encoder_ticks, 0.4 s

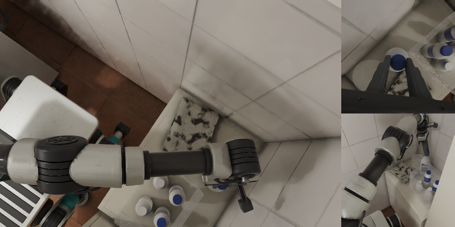R joints 63 72 19 29 -34 79 -89, 333 -644 224, -22 -18 -96, -62 79 -1, 32. Torso joints 155. Camera 325 -462 1094, 11 6 -99, 55 -83 1
2760,2872,2259,2383,1656,2949,1041,32,155

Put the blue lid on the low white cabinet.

2810,2788,2287,2587,1627,2795,883,0,154
